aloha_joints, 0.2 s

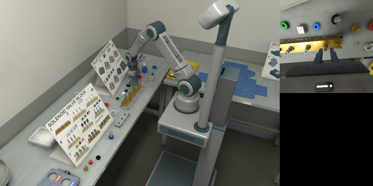R joints 15 40 -6 105 0 44 -21, 498 -169 81, -17 -1 -99, 2 -100 0, 25. Torso joints 611. Base. Camera -176 1230 1148, 33 -73 -60, -91 -42 1
[0.260, 0.703, -0.102, 1.838, 0.002, 0.760, -0.369, 0.22, 0.611, 0.000, 0.000, 0.000]

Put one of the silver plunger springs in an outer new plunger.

[0.315, 0.656, -0.109, 1.828, 0.024, 0.797, -0.390, 0.22, 0.611, 0.000, 0.000, 0.000]
